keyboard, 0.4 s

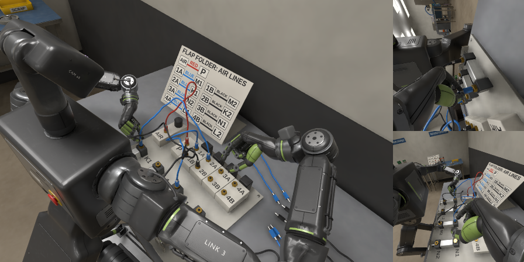R 114 524 404, -67 71 -24, -34 0 94, 13, tips 15 27 124, 15 67 126, 7 43 74, -10 40 66, -22 39 59. L -185 734 673, 64 59 -49, 61 0 79, 0, tips 17 -38 124, 17 -55 125, 7 -45 63, -10 -43 56, -22 -41 50. Base. Camera 826, 4 71 70, 100 -6 0

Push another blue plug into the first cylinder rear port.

L> f8 s1 thumb -1 2 1 index -1 -2 1
